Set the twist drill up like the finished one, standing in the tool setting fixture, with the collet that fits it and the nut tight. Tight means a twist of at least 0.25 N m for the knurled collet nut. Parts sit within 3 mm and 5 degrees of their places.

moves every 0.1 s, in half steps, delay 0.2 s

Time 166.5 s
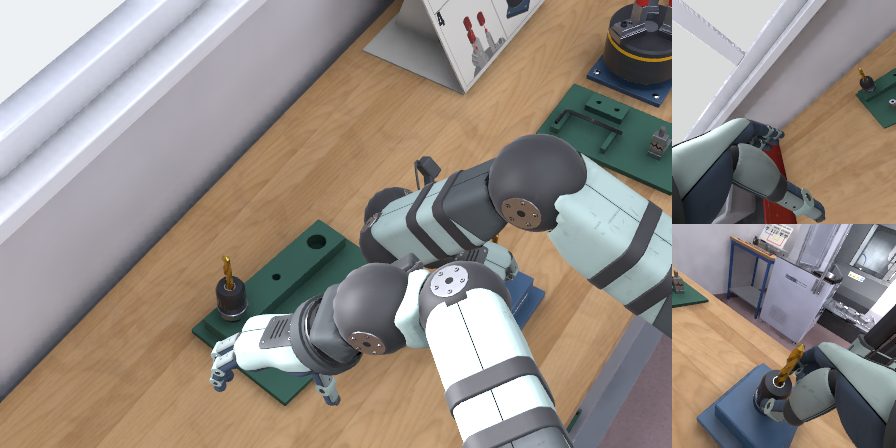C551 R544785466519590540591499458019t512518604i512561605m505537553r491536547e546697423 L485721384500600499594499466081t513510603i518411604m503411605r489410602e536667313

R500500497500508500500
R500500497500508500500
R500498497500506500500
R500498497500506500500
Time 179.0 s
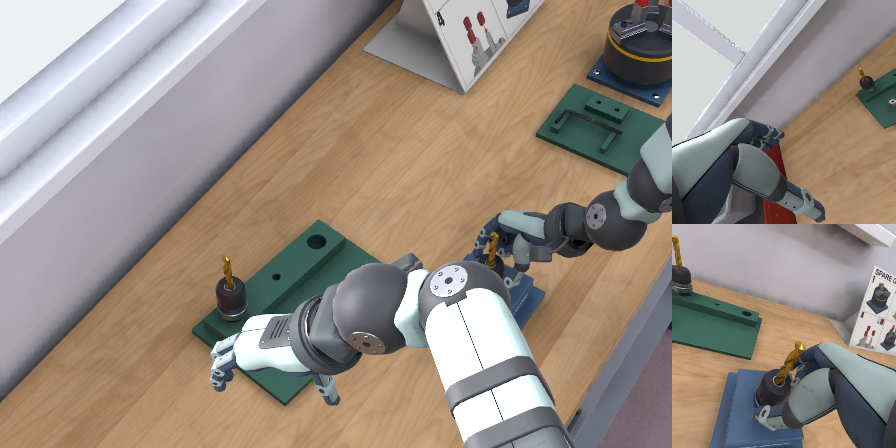C551 R546785465460590481456499590033t513508605i513570606m505536562r491534555e603680447 L485721384501600499594499466081t513510603i518411604m503411605r489410602e536667313

Rt499505500i500497499
hold
Rt500504500i500496500
Rt500504500i500495500
Rt500504500i500495500
Rt500504500i500495500
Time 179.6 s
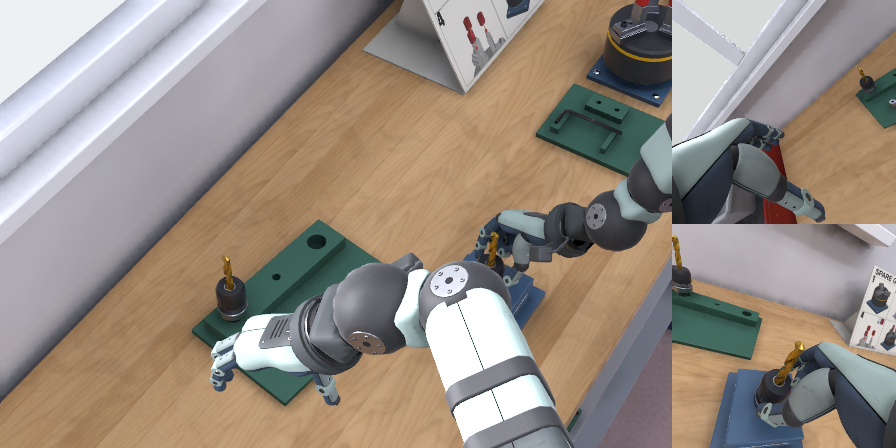C551 R546785465460589481456499590027t512512605i513567605m505536562r491534555e604680447 L485721384500600499594499466081t513510603i518411604m503411605r489410602e536667313

Rt500504500i500501500
Rt500504500i500501500
Rt501505499i501493499
Rt501514497i502483497m500500498r500500498
Rt502523493i503475493m500500497
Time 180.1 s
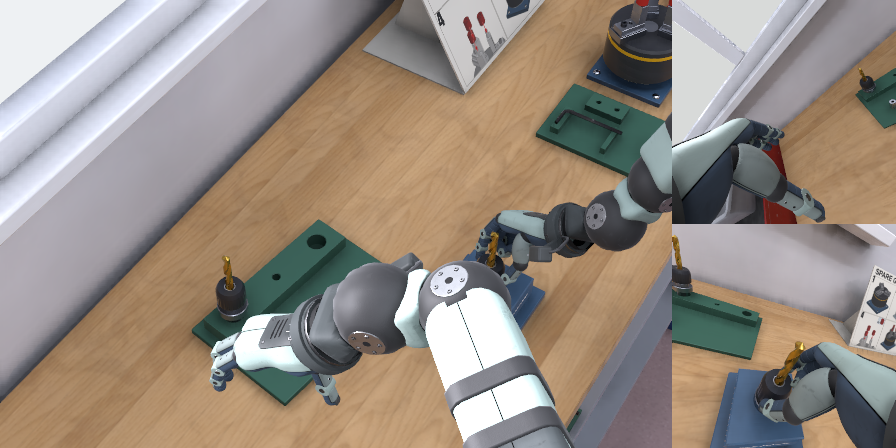C551 R546785465460589481456499590021t512517605i513565605m505536562r491534555e604680447 L485721384500600499594499466081t513510603i518411604m503411605r489410602e536667313

Rt502524492i503475492r500500498
Rt502526492i503474492m500500497r500500498
Rr500500498
Rt503525492m500500497r500500498
Rr500500498
hold
Rm500500498r500501498
hold
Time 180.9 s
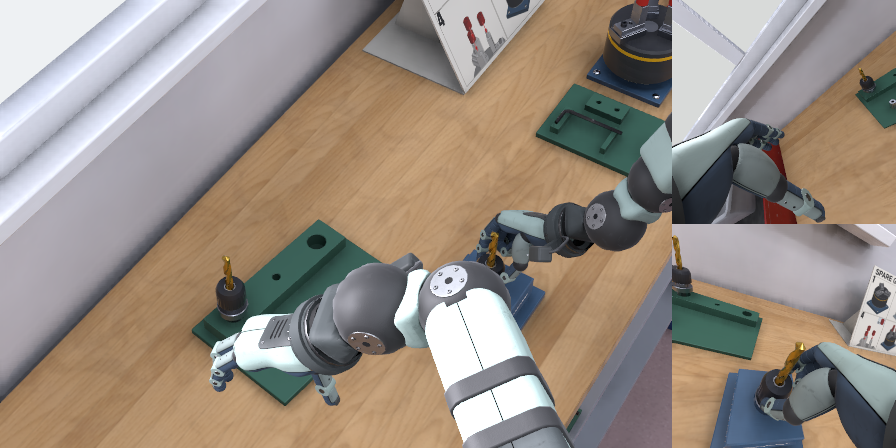C551 R546785465460589481456499590018t512519604i512562605m505537556r491534550e604680447 L485721384501600499594499466081t513510603i518411604m503411605r489410602e536667313

hold
Rm500501498r500501498
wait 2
R503498498500502500500e486498498
R502498499500506500500
R500498497500510500500e468492491
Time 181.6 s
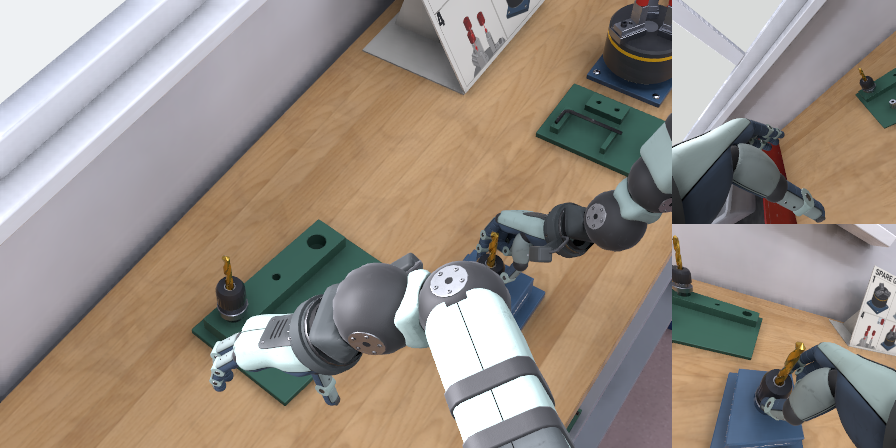C551 R546785465460589481456499590018t512519604i512562605m505538553r491536547e604680447 L485721384501600499594499466081t513510603i518411604m503411605r489410602e536667313

R502496496500512500500e462490486
R502496496500514500500e458490484
R502496496500516500500e458492484
R503498498501514502500e457494482
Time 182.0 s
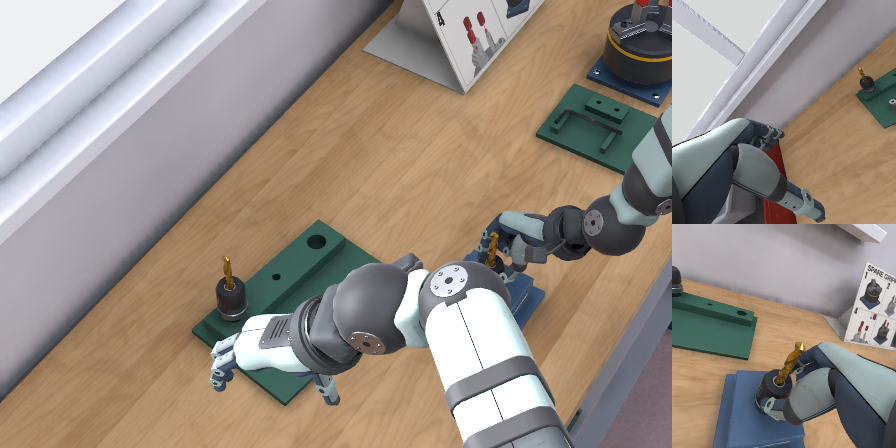C551 R546785465458589484462500593019t512518604i512562605m505538553r491536547e598678445 L485721384500600499594499466081t513510603i518411604m503411605r489410602e536667313

R503498498501514502500
R502498496500514500500
R500498497500514500500
R502498496500514500500
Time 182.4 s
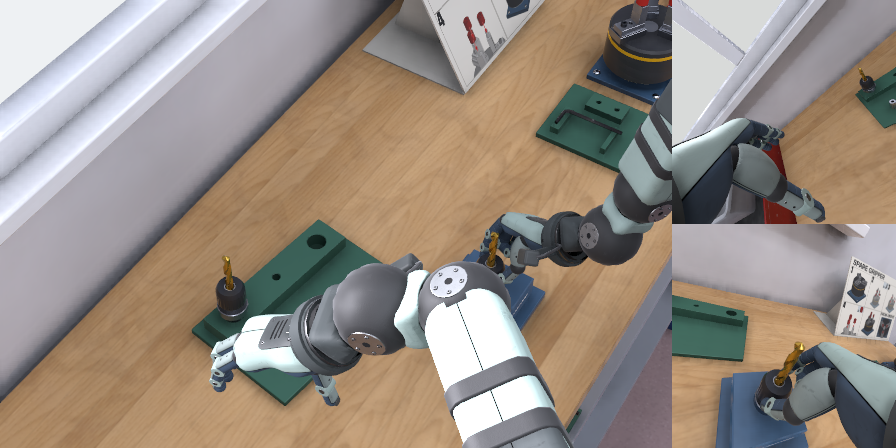C551 R546785465456589488473499596019t512518604i512562605m505538553r491536547e590676442 L485721384501600499594499466081t513510603i518411604m503411605r489410602e536667313

R503498498500516500500
R500498497499516498500
R502498496500514500500
R502498496500514500500
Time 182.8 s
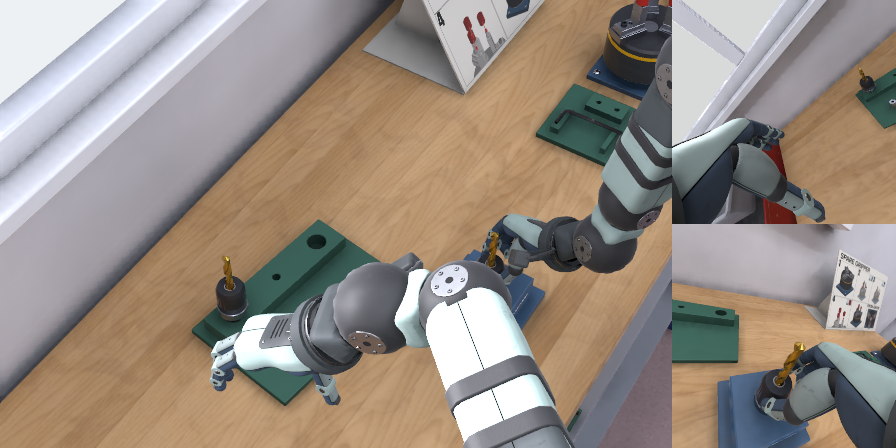C551 R546785465456589493483500599019t511518604i512562605m505538553r491536547e583675438 L485721384500600499594499466081t513510603i518411604m503411605r489410602e536667313

R503498498500514500500
R503500498502514499500
R503500498502516499500
R502498496500516500500
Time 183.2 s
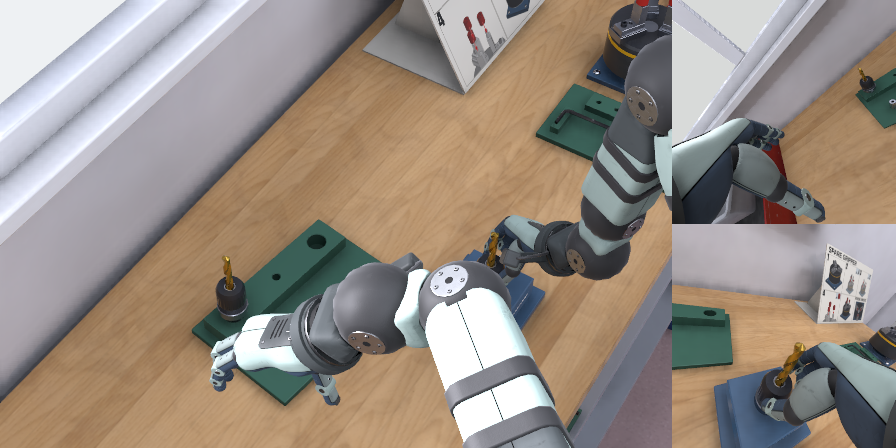C551 R545785465455589497493500600019t511518604i513562605m505538553r491536547e575675432 L485721384501600499594499466081t513510603i518411604m503411605r489410602e536667313

R502498496500514500500
R503498498500514500500t506525492r500501500
R503498498500514500500
R503498498502512499500
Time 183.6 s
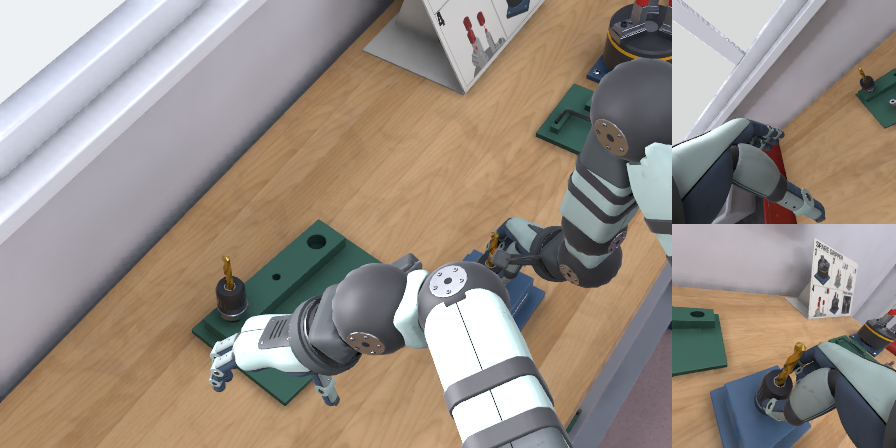C551 R545785465455589502503500600018t510519604i513562606m505538553r491536547e567675425 L485721384501600499594499466081t513510603i518411604m503411605r489410602e536667313

R503498498502508499500
R503498498501506502500
R503498498501506502500t507525492e491504494
R503498498500506500500
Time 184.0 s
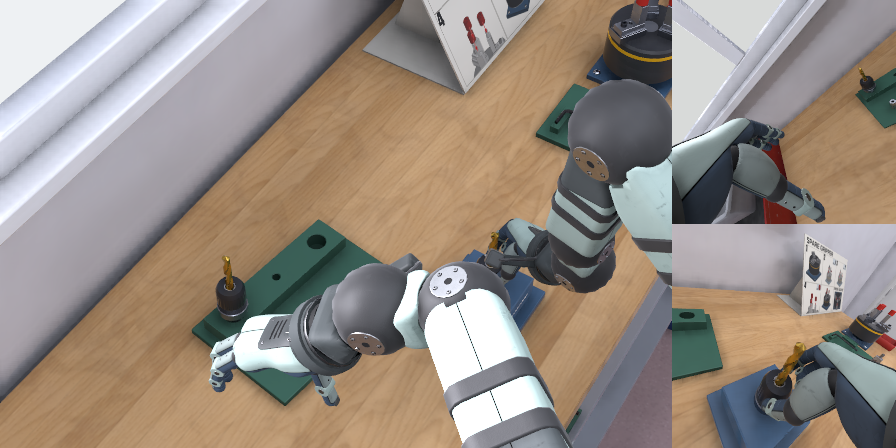C551 R545785465456590505510499599018t510519604i513562606m505538553r491537547e561677419 L485721384501600499594499466081t513510603i518411604m503411605r489410602e536667313

R503498498500506500500
R502498496500506500500
R502498496500506500500
R503498498500506500500t509525492
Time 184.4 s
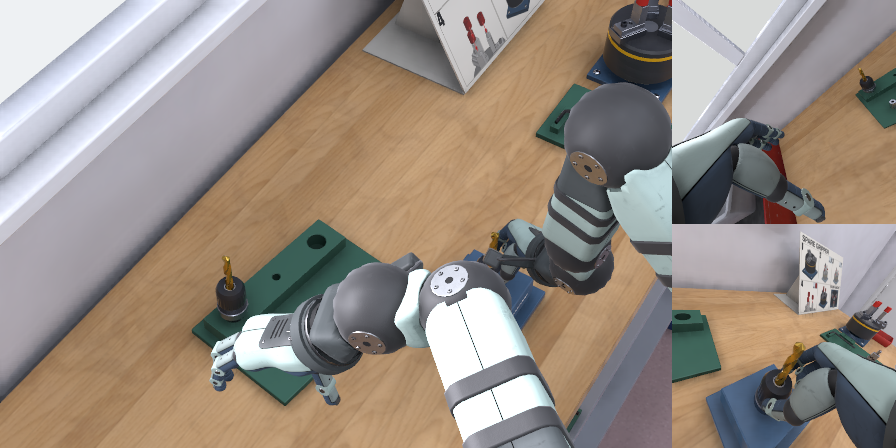C551 R545785465455589507513499599018t510519604i513562606m505538553r491537547e560677419 L485721384500600499594499466081t513510603i518411604m503411605r489410602e536667313

R503498498502506499500
R503498498502508499500
R500498497500500500500
hold
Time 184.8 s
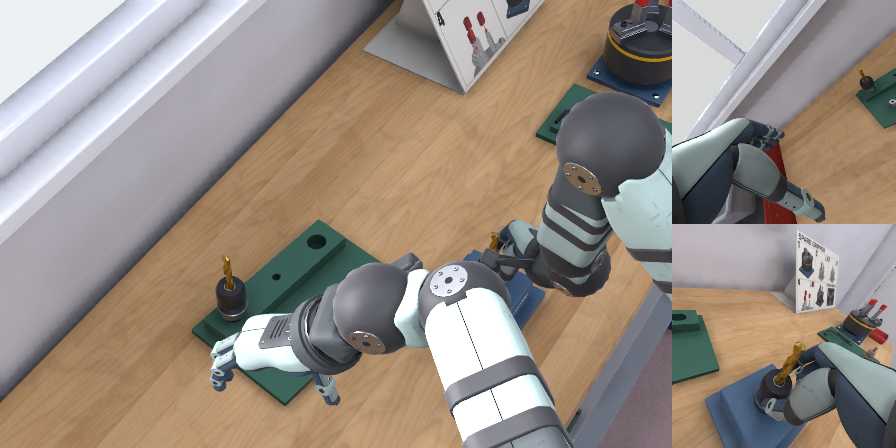C551 R545785465456589508517499599018t510519604i514562606m505538553r491537547e558677416 L485721384501600499594499466081t513510603i518411604m503411605r489410602e536667313

R503498498
hold
hold
hold
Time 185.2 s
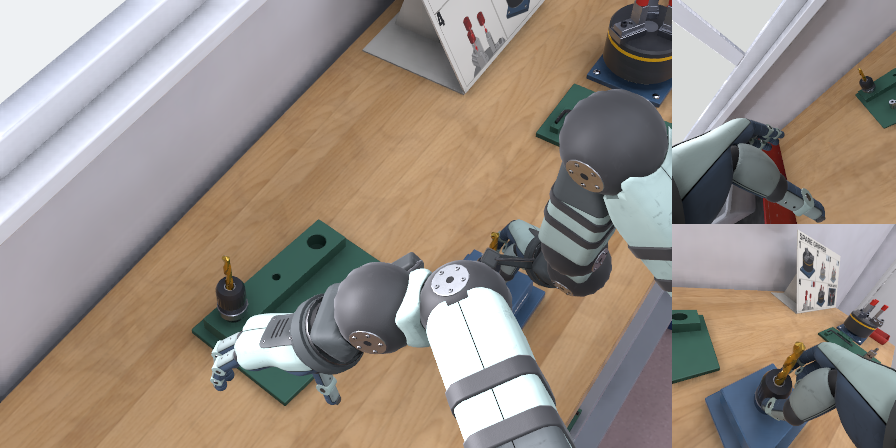C551 R545785465456589507515500599018t511519604i514562606m505538553r491537547e559677417 L485721384500600499594499466081t513510603i518411604m503411605r489410602e536667313

R500498497500506500500t510525492
hold
R500498497501506502500
R500498497501508502500
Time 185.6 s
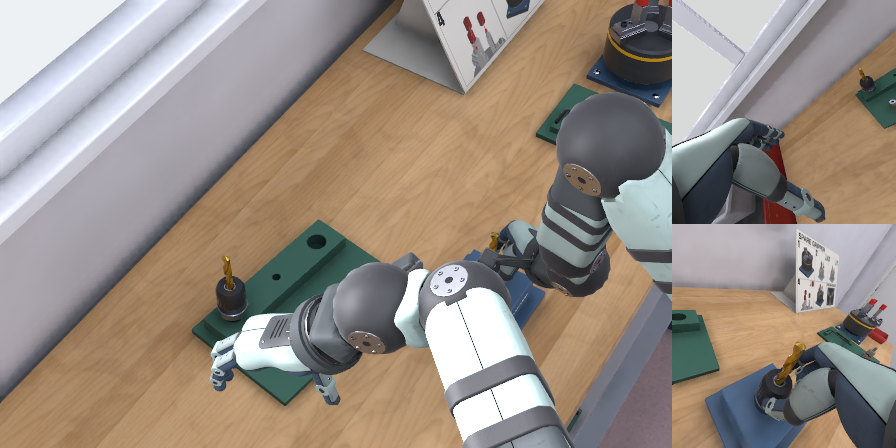C551 R545785465456589508517500599018t511519604i514562606m505538553r491537547e558677416 L485721384500600499594499466081t513510603i518411604m503411605r489410602e536667313

R500498497500508500500
hold
R502498499500504500500
Rt512525492
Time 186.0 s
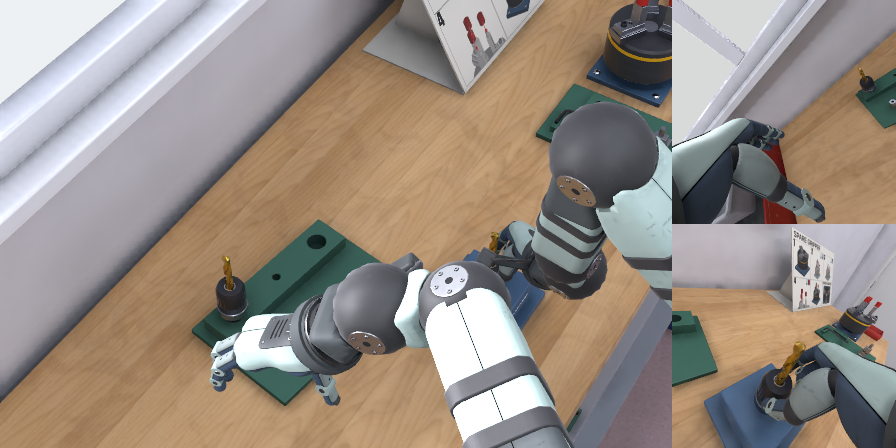C551 R545785465456589509520499598018t511519604i514562606m505538553r491537547e556678414 L485721384501600499594499466081t513510603i518411604m503411605r489410602e536667313

R502498499500504500500
hold
R500498497500504500500
hold
R502498499500504500500
hold
